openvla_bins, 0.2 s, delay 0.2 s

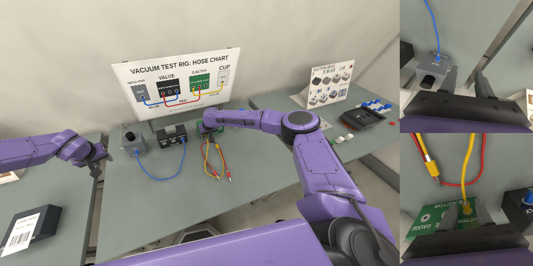R 35 8 820, -10 39 91, -95 24 -21, 40. L -413 118 575, -16 40 90, -87 38 -32, 40. Base. Head -10 50. Camera 697, 0 -64 -77

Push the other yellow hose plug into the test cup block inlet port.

144 134 110 128 129 129 110 128 128 128 128 128 128 110 128 128 128 128 128
